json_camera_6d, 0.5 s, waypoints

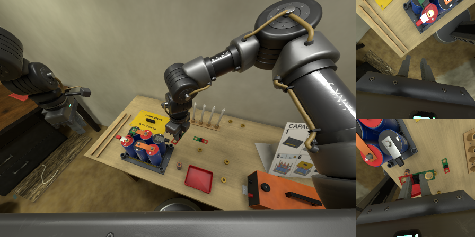R 1 78 548, 0 65 76, 56 -63 54, 20. L -375 35 461, 0 65 76, 36 71 -61, 27. Base. Camera 677, 0 -65 -76
{"right": {"position": [0.001, 0.078, 0.548], "rotation": [-0.827, -0.429, 0.364, 0.562, -0.628, 0.537], "gripper": 0.020}, "left": {"position": [-0.375, 0.035, 0.461], "rotation": [0.934, -0.270, 0.235, 0.358, 0.709, -0.608], "gripper": 0.027}, "base": [0.000, 0.000, 0.000]}

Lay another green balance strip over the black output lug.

{"right": {"position": [0.001, 0.077, 0.549], "rotation": [-0.819, -0.439, 0.370, 0.574, -0.623, 0.532], "gripper": 0.000}, "left": {"position": [-0.374, 0.034, 0.462], "rotation": [0.935, -0.267, 0.233, 0.354, 0.711, -0.608], "gripper": 0.027}, "base": [0.000, 0.000, 0.226]}
